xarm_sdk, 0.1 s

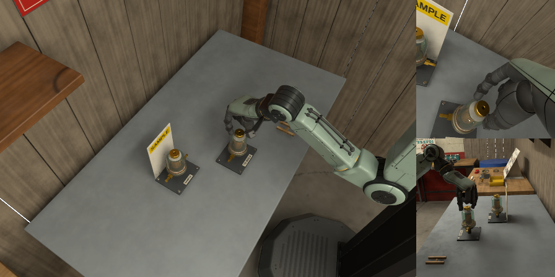R 483 -107 144, 0 0 -100, 80 -60 0, 8, tips 0 36 149, 39 73 151, 8 54 83, -13 50 75. Camera 414 503 974, 16 -55 -82, -96 -27 0
arm.set_servo_cartesian([483.2, -107.1, 144.1, -179.8, 0.0, 53.0])
arm.set_gripper_position(62)
arm.move_thumb(0.4, 36.0, 149.2)
arm.move_index(39.0, 73.0, 150.6)
arm.move_middle(8.2, 54.2, 83.2)
arm.move_ring(-13.4, 50.2, 74.5)

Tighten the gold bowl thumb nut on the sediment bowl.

arm.set_servo_cartesian([483.3, -107.2, 143.9, -179.8, 0.0, 53.0])
arm.set_gripper_position(2)
arm.move_thumb(6.1, 46.1, 148.1)
arm.move_index(35.1, 63.6, 148.6)
arm.move_middle(8.2, 54.1, 82.8)
arm.move_ring(-13.4, 50.2, 73.9)
